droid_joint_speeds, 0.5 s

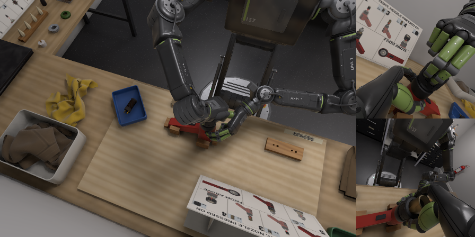R joints 106 13 -118 56 -29 94 68, 494 -69 206, 0 -1 -100, -83 55 0, 48, tips 15 14 125, 24 78 125, 6 75 125, -10 42 56, -22 42 51. L joints 50 31 -81 113 -13 -47 151, 491 -68 127, 27 -90 -34, -96 -29 0, 53, tips 15 -13 125, 24 -80 125, 7 -82 124, -10 -43 56, -22 -42 51. Torso joints 407. Camera 857 -14 962, -38 -19 -91, -36 93 -4

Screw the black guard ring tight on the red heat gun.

[0.00, 0.01, 0.00, 0.01, 0.00, -0.01, 0.01, 0.27, -0.002, -0.043, 0.001, 0.001, 0.030, 0.001, 0.000, 0.032, 0.001, 0.000, -0.005, 0.010, 0.000, -0.004, 0.007, 0.00, 0.00, 0.00, 0.00, 0.00, 0.00, 0.00, 0.60, 0.000, 0.000, 0.000, 0.000, 0.000, 0.000, 0.000, 0.000, 0.000, 0.000, 0.000, 0.000, 0.000, 0.000, 0.000, 0.000]
